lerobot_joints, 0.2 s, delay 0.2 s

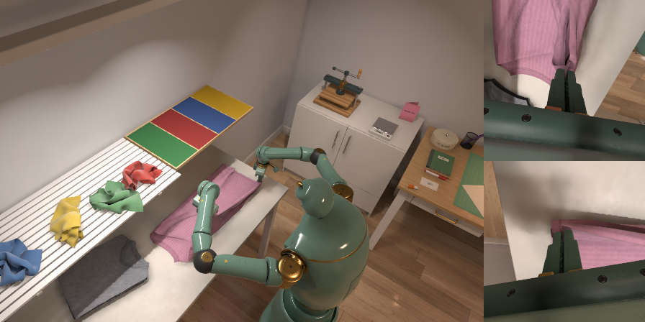R joints 94 48 -81 92 119 -111 -121, 565 -282 849, 1 -1 -100, -34 94 -1, 2. L joints 113 40 -83 96 133 -121 11, 567 205 997, 15 1 -99, -99 -7 -15, 2. Torso joints 215. Base. Camera -63 903 2302, 39 -60 -70, -79 -60 8
{"right_j1.pos": 93.7, "right_j2.pos": 48.1, "right_j3.pos": -81.4, "right_j4.pos": 91.5, "right_j5.pos": 118.8, "right_j6.pos": -111.1, "right_j7.pos": -120.9, "right_grip.pos": 2, "left_j1.pos": 113.4, "left_j2.pos": 40.4, "left_j3.pos": -83.1, "left_j4.pos": 96.0, "left_j5.pos": 132.8, "left_j6.pos": -121.1, "left_j7.pos": 11.1, "left_grip.pos": 2, "t1.pos": 214.6, "forward.pos": 0.0, "left.pos": 0.0, "turn_left.pos": 0.0}

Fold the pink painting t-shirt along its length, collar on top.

{"right_j1.pos": 93.5, "right_j2.pos": 52.1, "right_j3.pos": -82.8, "right_j4.pos": 98.7, "right_j5.pos": 119.0, "right_j6.pos": -109.7, "right_j7.pos": -111.2, "right_grip.pos": 0, "left_j1.pos": 114.8, "left_j2.pos": 44.3, "left_j3.pos": -86.4, "left_j4.pos": 104.7, "left_j5.pos": 141.7, "left_j6.pos": -122.0, "left_j7.pos": 15.0, "left_grip.pos": 0, "t1.pos": 214.5, "forward.pos": 0.2, "left.pos": 0.0, "turn_left.pos": 0.0}
